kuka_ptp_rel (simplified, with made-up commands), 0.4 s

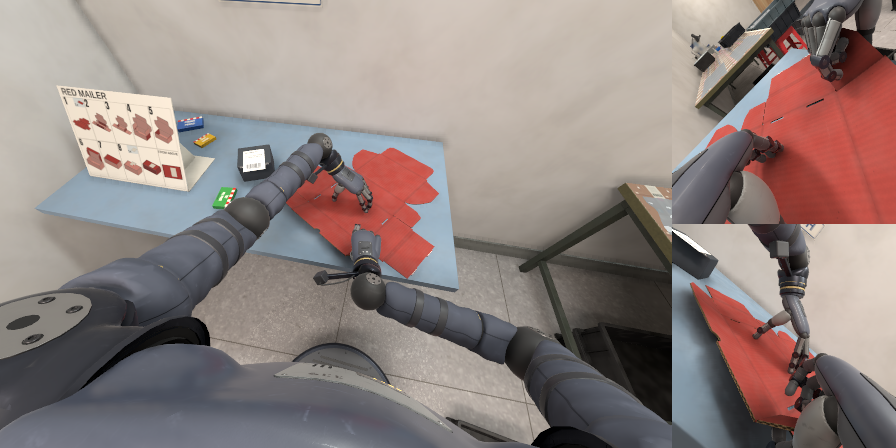R joints 33 20 -82 112 -26 -79 77, 454 36 826, 43 7 -90, 88 16 44, 18, tips 17 23 107, 17 69 108, 6 43 75, -10 40 66, -21 39 60. L joints 54 9 -34 43 71 -85 -86, 615 90 816, 1 -3 -100, 16 99 -3, 96, tips 14 12 122, 21 -106 124, 4 -107 125, -13 -107 122, -28 -104 102. Torso joints 705. Base. Camera 118 17 1406, 56 14 -82, 24 -97 0

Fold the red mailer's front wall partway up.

R: PTP_REL {A1 1.29, A2 0.28, A3 1.65, A4 1.27, A5 2.28, A6 -0.50, A7 -1.86}
R: GRIP(4.4)
R: SET_thumb({thumb_x -1.0, thumb_y 1.3, thumb_z 0.3})
R: SET_little({little_x -1.2, little_y -0.4, little_z 0.0})
L: PTP_REL {A1 0.17, A2 0.00, A3 0.04, A4 -0.10, A5 0.03, A6 -0.11, A7 -0.01}
L: GRIP(88.8)
L: SET_thumb({thumb_x 0.3, thumb_y -1.2, thumb_z -0.1})
